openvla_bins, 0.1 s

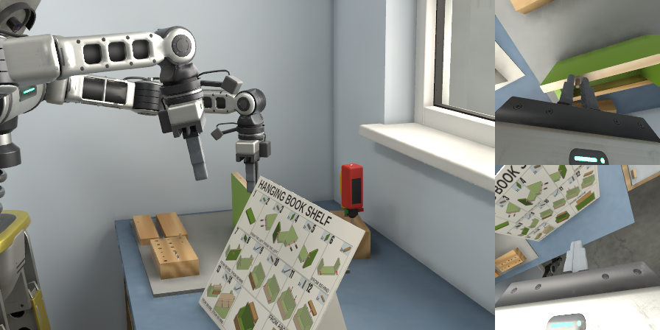R -77 12 1157, 20 96 21, 1 22 -98, 0. L 13 52 1727, 3 97 22, 29 -22 93, 14. Base. Camera 613, -3 -98 -22

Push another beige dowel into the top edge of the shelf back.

128 128 128 128 128 128 0 128 126 127 128 128 128 32 128 128 128
